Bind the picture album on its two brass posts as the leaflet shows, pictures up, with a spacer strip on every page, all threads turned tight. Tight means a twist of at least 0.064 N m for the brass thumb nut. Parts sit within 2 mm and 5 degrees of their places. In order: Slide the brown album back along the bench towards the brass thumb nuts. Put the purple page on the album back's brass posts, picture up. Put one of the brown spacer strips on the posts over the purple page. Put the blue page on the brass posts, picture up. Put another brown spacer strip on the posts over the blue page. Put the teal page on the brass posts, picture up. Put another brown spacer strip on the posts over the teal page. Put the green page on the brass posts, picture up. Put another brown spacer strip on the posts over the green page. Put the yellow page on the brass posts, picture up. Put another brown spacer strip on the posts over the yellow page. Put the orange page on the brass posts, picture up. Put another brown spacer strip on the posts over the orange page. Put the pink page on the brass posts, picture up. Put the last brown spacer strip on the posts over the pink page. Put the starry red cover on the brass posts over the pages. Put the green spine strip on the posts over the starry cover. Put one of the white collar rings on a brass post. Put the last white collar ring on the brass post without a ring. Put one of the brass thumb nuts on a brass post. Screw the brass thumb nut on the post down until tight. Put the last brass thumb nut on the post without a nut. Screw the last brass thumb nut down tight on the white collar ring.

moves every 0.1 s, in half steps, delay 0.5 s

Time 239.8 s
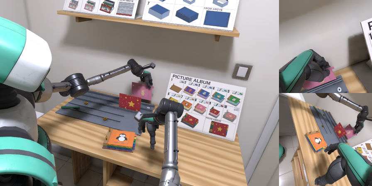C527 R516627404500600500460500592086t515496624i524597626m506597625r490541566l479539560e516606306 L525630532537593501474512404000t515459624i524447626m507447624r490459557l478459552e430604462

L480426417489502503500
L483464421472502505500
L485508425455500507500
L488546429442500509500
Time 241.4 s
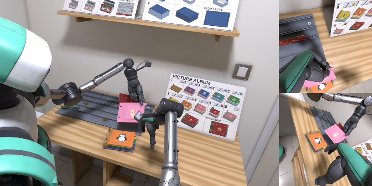C527 R516627404500600500460500592086t516496624i524597626m506597625r490541566l479539560e516606306 L511630468526551418480420444000t515459624i524448626m507446625r490458556l478458551e422618460

hold
L498500499
hold
hold
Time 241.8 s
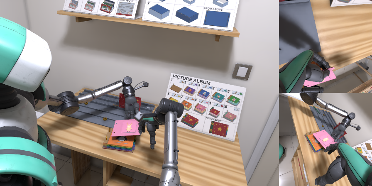C527 R516627404500600500460500592086t515496624i524597626m506597625r490541566l479539560e516606306 L508643454525511404486402485000t515459624i523448626m507446625r490458556l478458551e419627455

L496502500499500502500
L488504500498502503500
L478506502495504504500
L471508502494504503500e482500508
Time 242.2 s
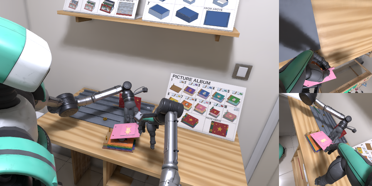C527 R516627404500600500460500592086t516496624i524597626m506597625r490541566l479539560e516606306 L507646452525504403487401493000t515459624i523448626m507446625r490458556l478458551e419628454

L472512500494504503500e478498511
L478512502495504504500e483496509
L488510500e493498505
L496506500e497500501
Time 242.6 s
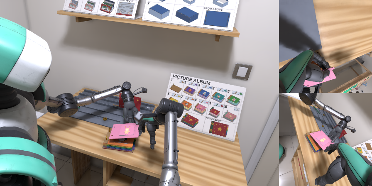C527 R516627404500600500460500592086t515496624i524597626m506597625r490541566l479539560e516606306 L506646452524503403489401494000t515459624i523448626m507446625r490458556l478458551e418628454

Lt504484494i498509496m499507496r500499500
hold
hold
L500500500
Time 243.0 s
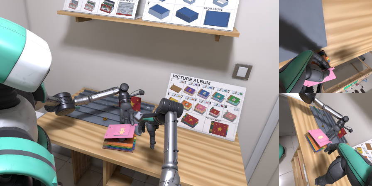C527 R516627404500600500460500592086t516496624i524597626m506597625r490541566l479539560e516606306 L501649452521500402491400498000t515459624i523448626m507446625r490458556l478458551e415628456

L501502498499500502500
L501504498
L500504500
L500506500
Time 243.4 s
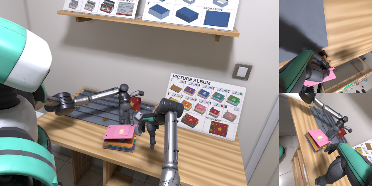C527 R516627404500600500460500592086t516496624i524597626m506597625r490541566l479539560e516606306 L500649452521500402491400498000t515459624i524448625m506446624r490457556l478458551e414628456

L500508500
hold
L498502499
hold
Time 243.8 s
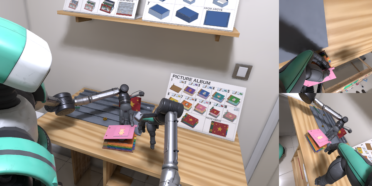C527 R516627404500600500460500592086t516496624i524597626m506597625r490541566l479539560e516606306 L501650452521500402492400499000t515459624i524448625m506446624r490457556l478458551e415628456

hold
hold
hold
L500498500501500498500
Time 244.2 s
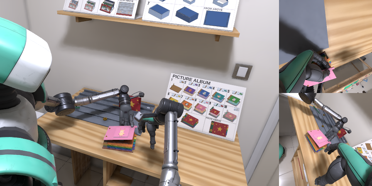C527 R516627404500600500460500592086t515496624i524597626m506597625r490541566l479539560e516606306 L501651452521500402492400499000t515459624i524448625m506446624r490457556l478458551e415628455

L500498500504502498500
L499498497507502495500
L499498497508500493500
L499500497507500495500
L500500500506500497500t502488496i498507498m499505498
L500500500504500498500t501496498i499502499m500502499
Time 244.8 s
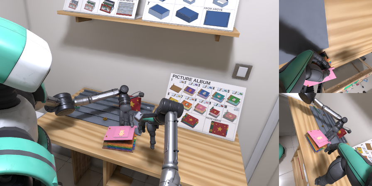C527 R516627404500600500460500592086t515496624i524597626m506597625r490541566l479539560e516606306 L500652452521500402491400498000t515459624i524448625m506446624r490457556l478458551e415628455

Lt500501500i500500499m500499500
Lt500501500i500499500m500499500
Lt500501500i500498500m500498500
Lt500502500i500498500m500497500
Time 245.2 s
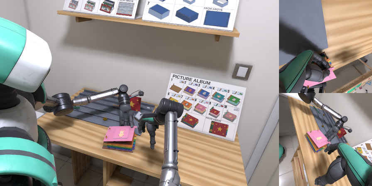C527 R516627404500600500460500592086t516496624i524597626m506597625r490541566l479539560e516606306 L500652451520505402488401493000t515459624i524448625m506446624r490457556l478458551e413629455

Lt500504500i500496500m500496500
Li500497500m500498500
hold
hold
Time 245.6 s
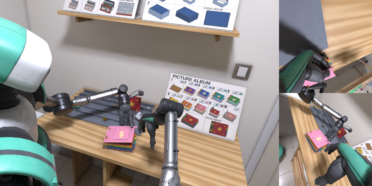C527 R516627404500600500460500592086t515496624i524597626m506597625r490541566l479539560e516606306 L500652451520506402487401491001t515461624i524446626m506445625r490457556l478458551e412629456

Lt501500500
hold
hold
hold
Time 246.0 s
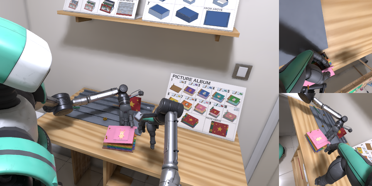C527 R516627404500600500460500592086t516496624i524597626m506597625r490541566l479539560e516606306 L500652451520506402487401491008t515465624i524442626m506441625r490457556l478458551e412629456

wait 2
L500500500505500503500
L500500500510498506500
L501500498517496510500
L499500497526496515500
L501500498530496517500
L502500501530496517500
L504496509523496513500
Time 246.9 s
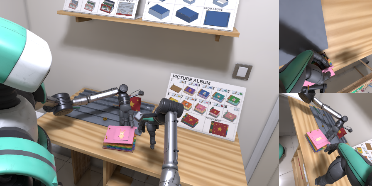C527 R516627404500600500460500592086t516496624i524597626m506597625r490541566l479539560e516606306 L500652451520508402488401489008t515465624i524442626m506441625r490457556l478458551e412629456

L504488521517498510500
L502466533510498506500
L498442540506500501500t500498500i500503500m500501501r500503510l501503509e508460523
L492418546508502498500t500496500i500505500e498438536
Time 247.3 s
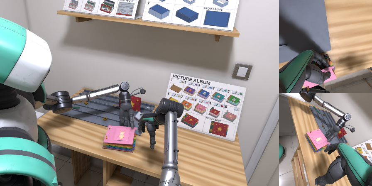C527 R516627404500600500460500592086t516496624i524597626m506597625r490541566l479539560e516606306 L501653451522529407499404471008t515465624i524442626m506441625r490457556l478458551e411627457

L486404549513504498500t500496500i500506500m500499500e493424540
L477406556517508498500t499496500i500505500e489424535
L470420566523512497500t499496500e489432528
L462442580530518496500t500496500e485446522
